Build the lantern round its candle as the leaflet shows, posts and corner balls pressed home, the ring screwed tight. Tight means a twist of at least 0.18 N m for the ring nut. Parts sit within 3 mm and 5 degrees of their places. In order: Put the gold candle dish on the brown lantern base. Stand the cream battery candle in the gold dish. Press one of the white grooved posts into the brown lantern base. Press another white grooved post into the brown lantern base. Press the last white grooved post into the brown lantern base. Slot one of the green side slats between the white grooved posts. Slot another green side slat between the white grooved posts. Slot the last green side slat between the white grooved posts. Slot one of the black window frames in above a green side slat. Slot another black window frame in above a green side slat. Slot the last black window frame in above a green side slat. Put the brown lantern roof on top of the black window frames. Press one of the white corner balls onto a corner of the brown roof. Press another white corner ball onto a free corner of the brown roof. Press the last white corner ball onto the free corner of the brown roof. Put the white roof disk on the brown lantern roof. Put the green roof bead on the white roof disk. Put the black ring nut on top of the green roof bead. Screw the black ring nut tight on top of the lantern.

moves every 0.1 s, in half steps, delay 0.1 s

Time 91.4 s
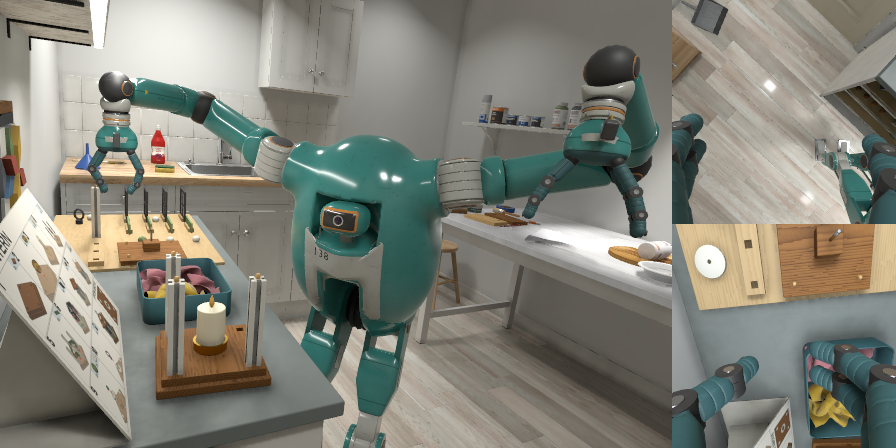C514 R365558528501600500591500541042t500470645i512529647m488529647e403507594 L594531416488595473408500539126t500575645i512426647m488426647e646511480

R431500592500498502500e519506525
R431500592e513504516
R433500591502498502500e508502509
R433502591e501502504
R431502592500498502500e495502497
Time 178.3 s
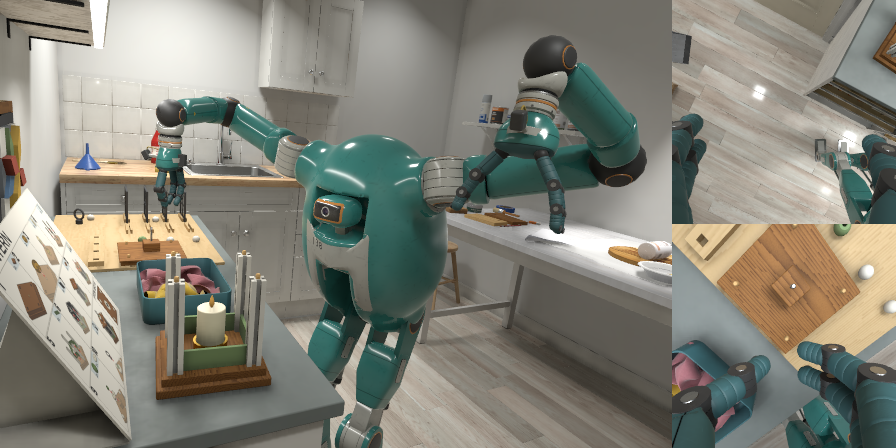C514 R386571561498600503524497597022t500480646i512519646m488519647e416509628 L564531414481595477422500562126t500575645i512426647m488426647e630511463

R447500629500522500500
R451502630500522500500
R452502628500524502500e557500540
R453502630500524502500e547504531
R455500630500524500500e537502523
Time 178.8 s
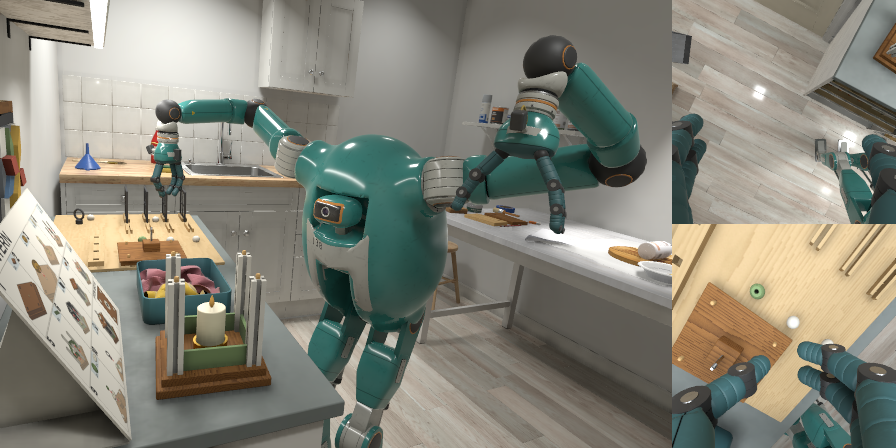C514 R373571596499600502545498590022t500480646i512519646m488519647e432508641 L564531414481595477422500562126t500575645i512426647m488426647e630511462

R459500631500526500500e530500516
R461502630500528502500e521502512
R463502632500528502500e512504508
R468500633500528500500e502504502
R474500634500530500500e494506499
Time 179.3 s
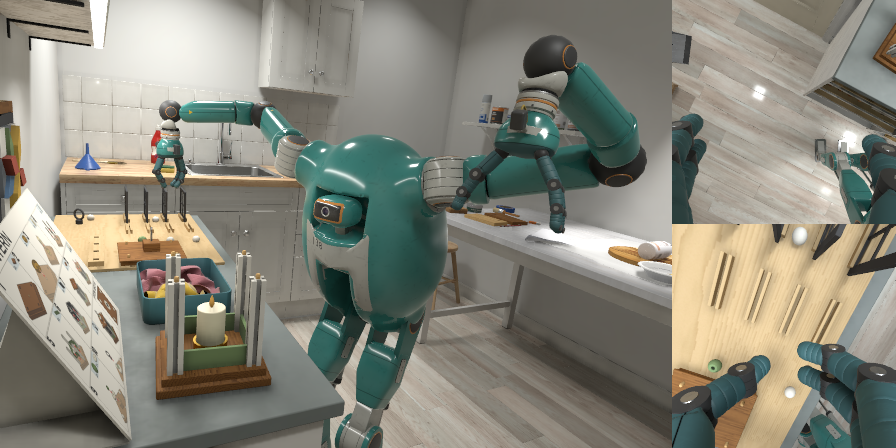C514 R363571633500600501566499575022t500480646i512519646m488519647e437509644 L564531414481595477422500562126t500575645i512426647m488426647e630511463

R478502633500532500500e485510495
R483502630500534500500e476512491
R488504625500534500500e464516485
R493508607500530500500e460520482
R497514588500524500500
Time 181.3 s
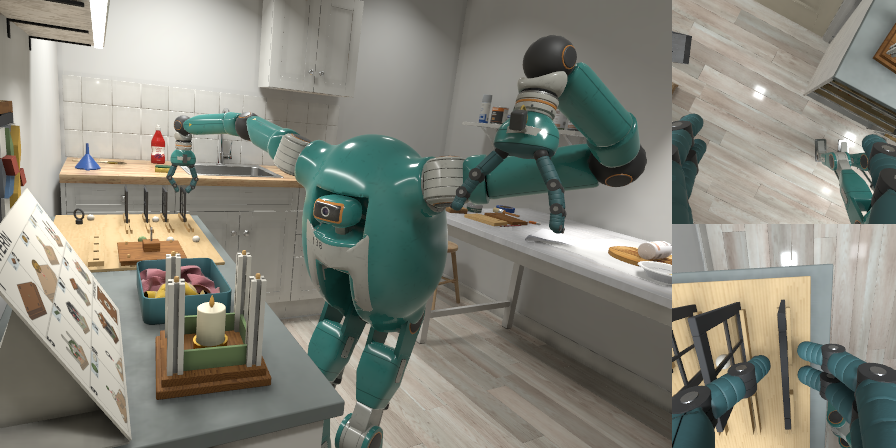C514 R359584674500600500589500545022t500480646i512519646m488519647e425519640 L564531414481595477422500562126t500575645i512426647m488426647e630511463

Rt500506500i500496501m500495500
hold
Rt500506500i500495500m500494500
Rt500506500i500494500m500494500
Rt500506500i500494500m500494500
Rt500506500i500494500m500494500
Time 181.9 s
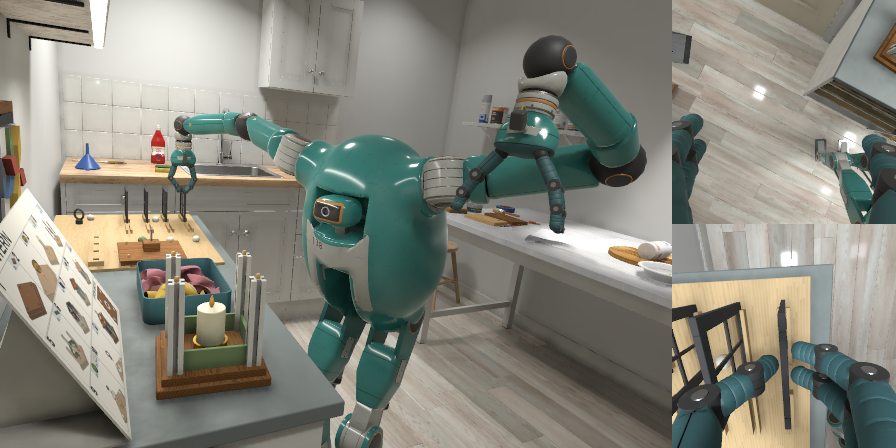C514 R359584674500600500589500545006t500489646i512512647m488511647e425519640 L564531414481595477422500562126t500575645i512426647m488426647e630511463

Rt500506500i500494500m500494500
Rt500501499i500496499m500499499
Rt500509496i500493497m500493497
Rt500517491i500488494m500487494
R500496500t500523487i500484491m500482491
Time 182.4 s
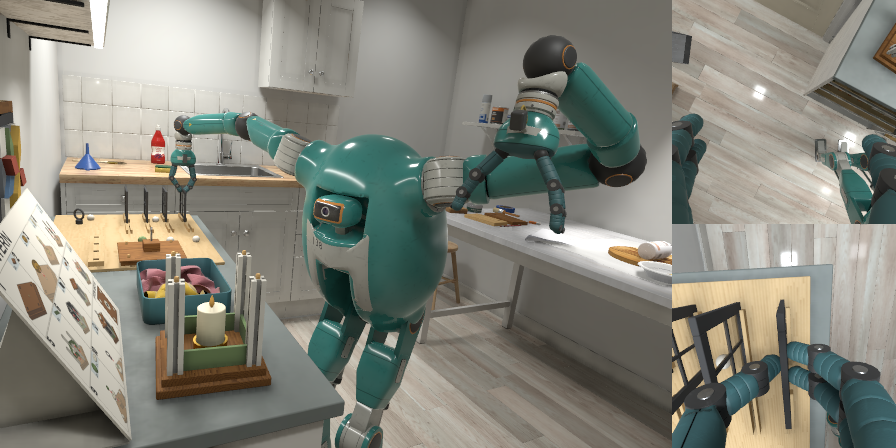C514 R359584674500600500589500545001t500491646i512509647m488509647e425519640 L564531414481595477422500562126t500575645i512426647m488426647e630511463

R500486500i500484492
R501468496
R501446485500498500500
R506432468500496498500
R511426445500494498500e537462511
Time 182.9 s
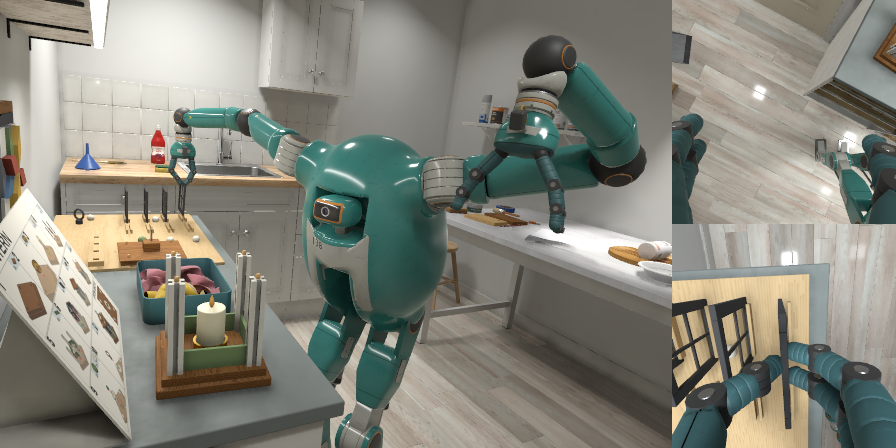C514 R360573671500600500589500546000t500492645i512509646m488509647e428513640 L563531414481595477422500562126t500575645i512426647m488426647e630511463

R514422428500492500500e546464513
R516420419500492500500e541464510
R517428413500492500500e531468504
R519436411500490500500e525474503
R519454404498490498500
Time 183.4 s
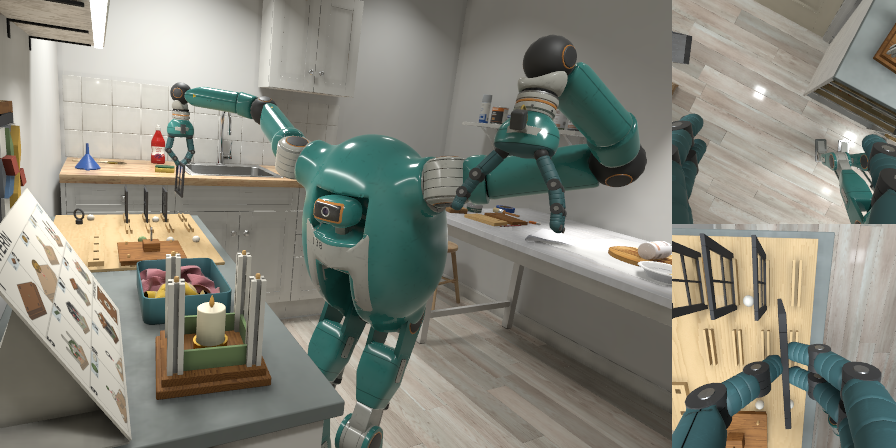C514 R364553649500600502584500554000t500492645i512509646m488509647e438504642 L564531414481596477422500562126t500575645i512426647m488426647e630511462

R520472396498488498500
R520486388498488498500
R524490387498488498500
R524490387498486498500e495498497
R524490387500486500500e485502495
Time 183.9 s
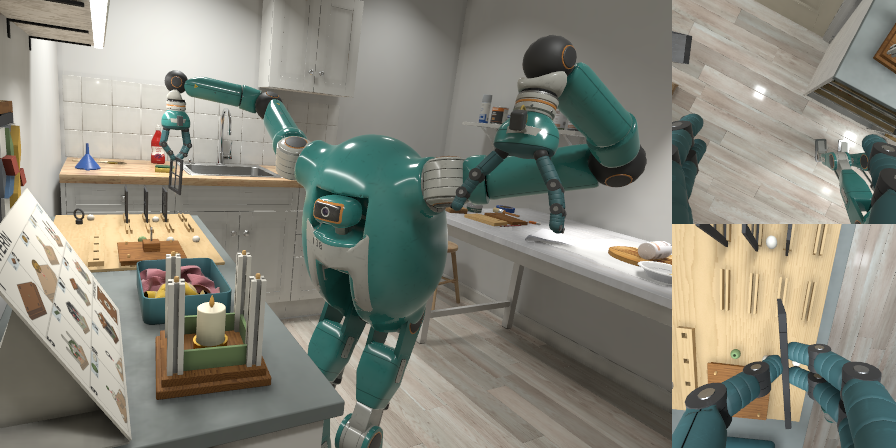C514 R370548619500600501578499563000t500492645i512509646m488509647e440501642 L564531414481595477422500562126t500575645i512426647m488426647e630511462

R526490387500486500500e478500490
R526492385498486498500e470500484
R526492385498486498500e461502477
R526492387500486498500e454504473
R526492389500486500500e447506468
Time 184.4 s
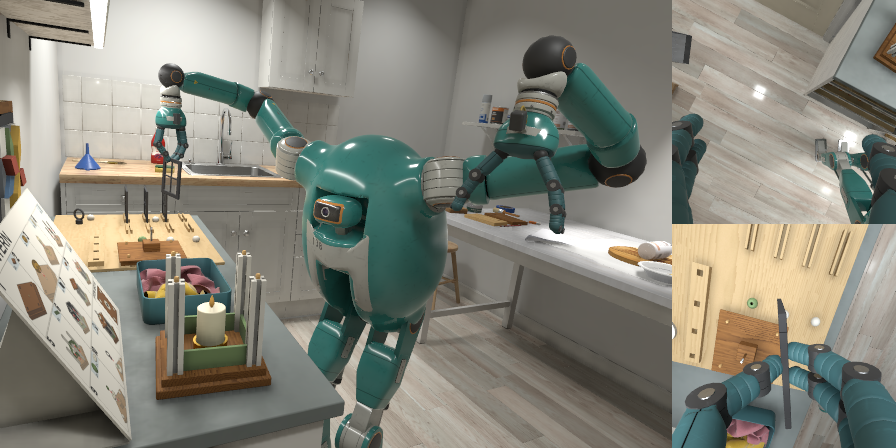C514 R377545588500600502569499573000t500492645i512509646m488509647e431501637 L564531414481595477422500562126t500575645i512426647m488426647e630511462

R527494391500486500500e441510463
R529492390498486498500
R531490390500484498500
R531490392500484498500
R535492391500484498500
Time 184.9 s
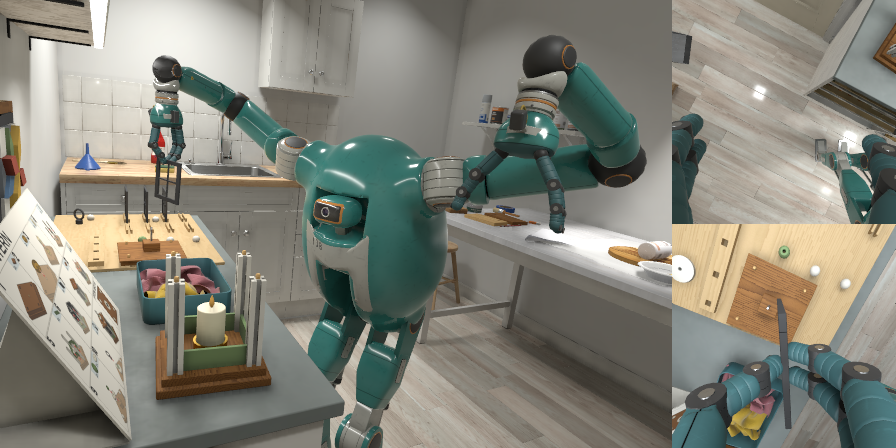C514 R385543557500600502558498582000t500492645i512509646m488509647e413505623 L564531414481595477422500562126t500575645i512426647m488426647e630511462

R537490390500484500500
R537490389500482500500
R537490389500482500500e443524389
R539490390500482498500e461508388
R541488392500482498500e476486393
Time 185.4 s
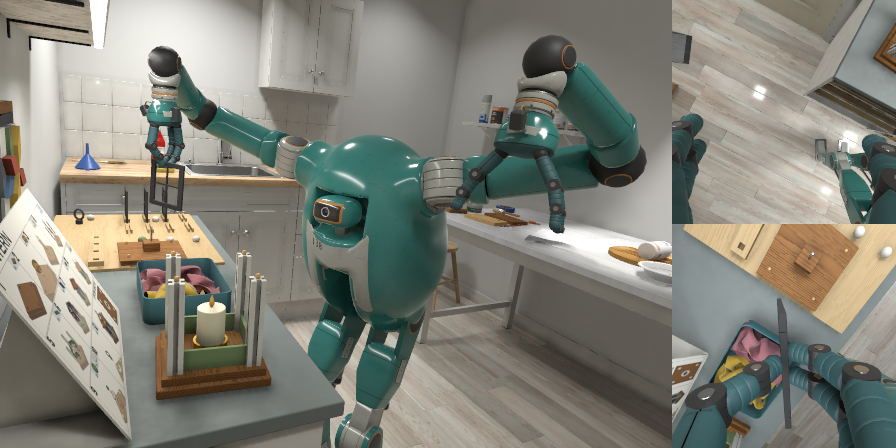C514 R395540527500600503543498590000t500492645i512509647m488509647e396512594 L563531414481595477422500562126t500575645i512426647m488426647e630511463

R541490392500482500500e490472400
R541490392500480500500e503458405
R544490395500480500500e512456410
R548486396498480500500e522454406
R551492398500478500500e525468403
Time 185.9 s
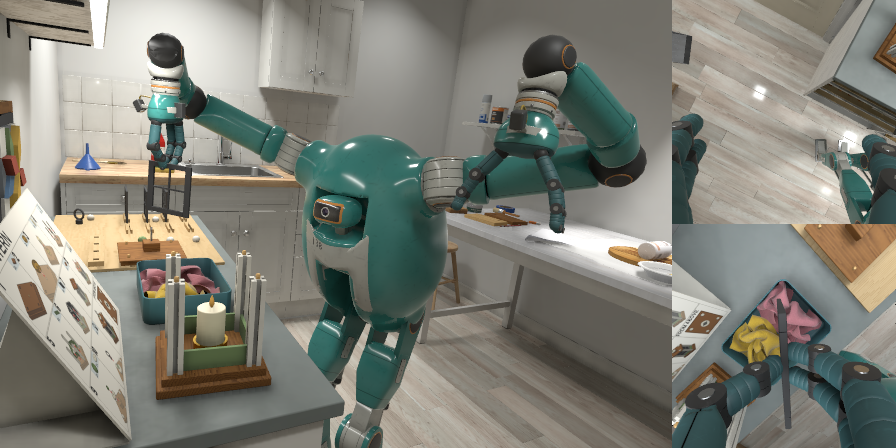C514 R409537495500600504524496597000t500492645i512509647m488509647e397502566 L564531414481595477422500562126t500575645i512426647m488426647e630511462

R555490399498476500500e533470400
R559490400498476498500e539474402
R561488406500476498500e544484405
R561490410500474500500e549490409
R559492419500476500500e552490422
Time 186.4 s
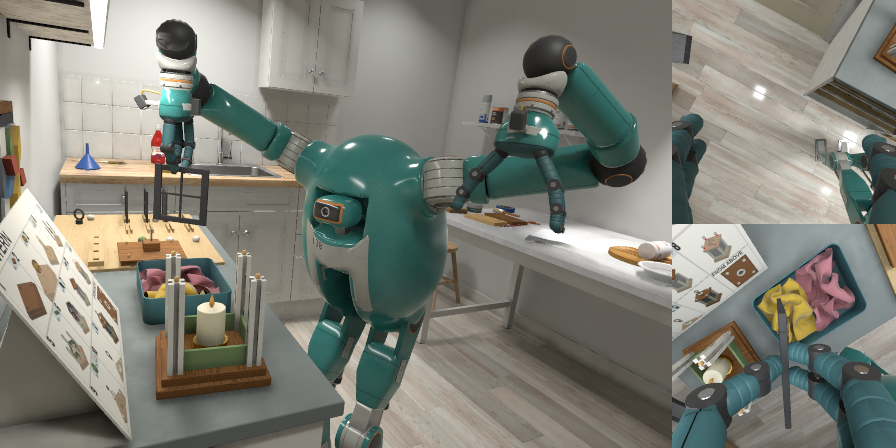C514 R423534471500600504503496600000t500492645i512509647m488509647e409496539 L564531414481595477422500562126t500575645i512426647m488426647e631511463

R552498434500480500500e550486435
R541494453498484500500e541484459
R527498472498490500500
R512496487498494498500
R503502495
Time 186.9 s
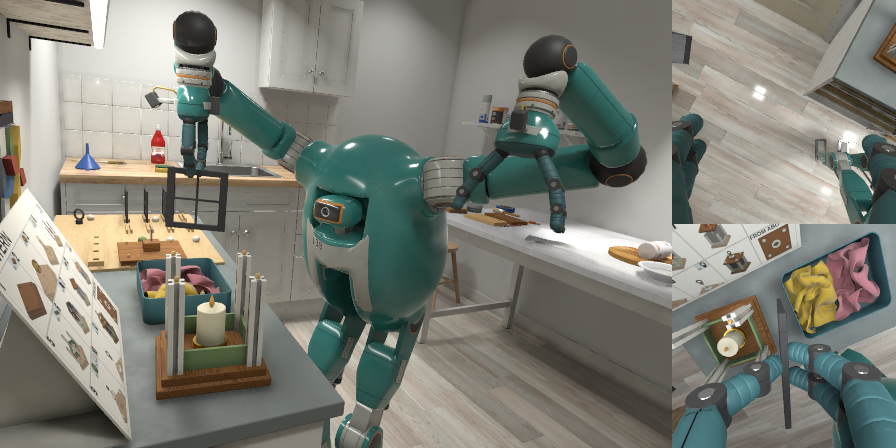C514 R433533460500600504490496599000t500492645i512509647m488509647e418493528 L564531414481595477422500562126t500575645i512426647m488426647e630511463

R500500498500500500500
hold
hold
B502500505
B506501518
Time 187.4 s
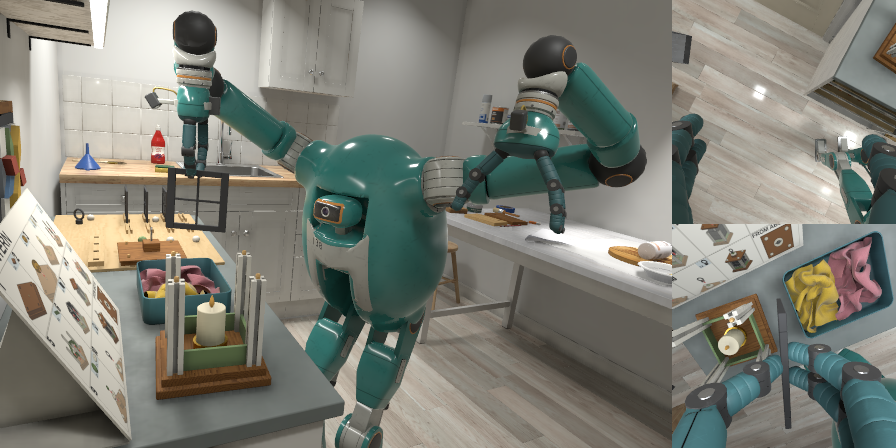C514 R433533459499600504489496599000t500492645i512509647m488509647e418494527 L564531415481595477422500562126t500575645i512426647m488426647e631511463

B513503536
B518505551
B521506559
Rt500520489m500482491 B522505560
B519504554
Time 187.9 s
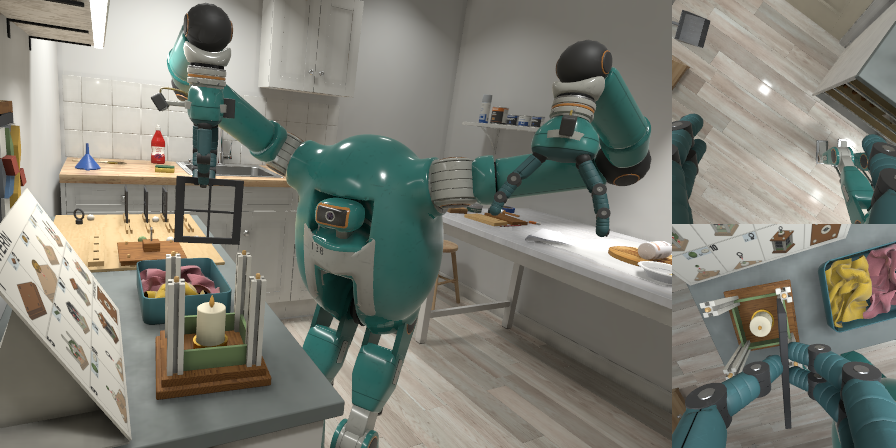C514 R450533431499600504469496595000t500492645i512509647m488509647e420494498 L587531415486595473410500544126t500575645i512426647m488426647e641511475

B514503540
B508502522
hold
hold
hold
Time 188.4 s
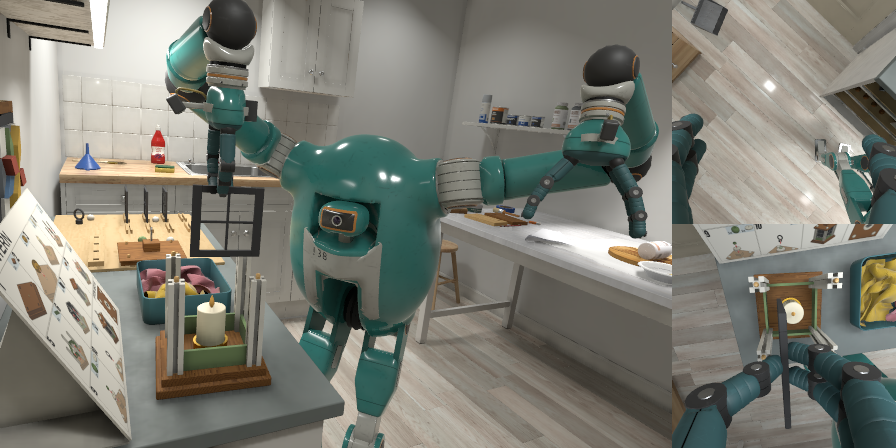C514 R455533425498600504464496593000t500492645i512509647m488509647e423494487 L593531416488595473408500539126t500575645i512426647m488426647e645511480

hold
hold
R500500492
R501500485
R500502471
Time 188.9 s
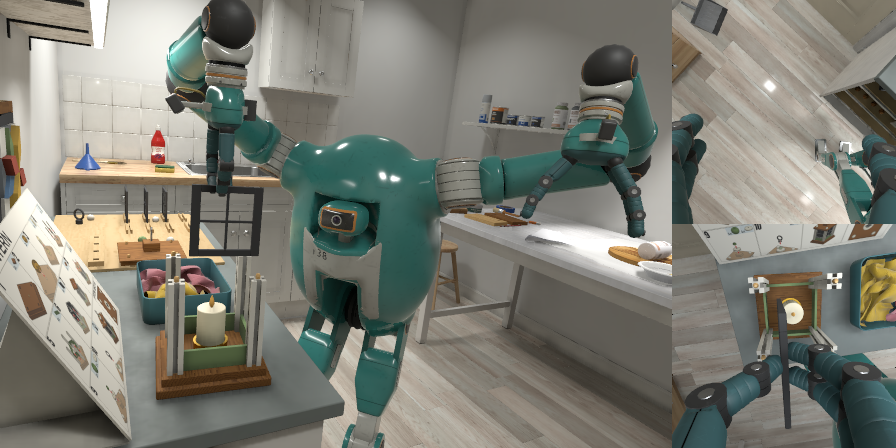C514 R455533423499600504464496593000t500492645i512509647m488509647e424494486 L593531416488595473408500539126t500575645i512426647m488426647e645511480

R500504457
R500510459
R500514467
R498514482
R499512494
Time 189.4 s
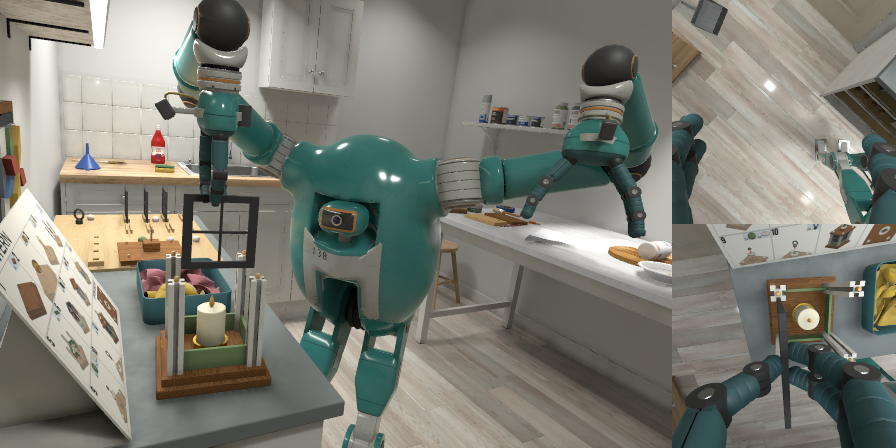C514 R455536414499600504464496593000t500492645i512509647m488509647e431497480 L593531416488595473408500539126t500575645i512426647m488426647e645511480

R500506500
R500502500
hold
R500502500
hold
hold
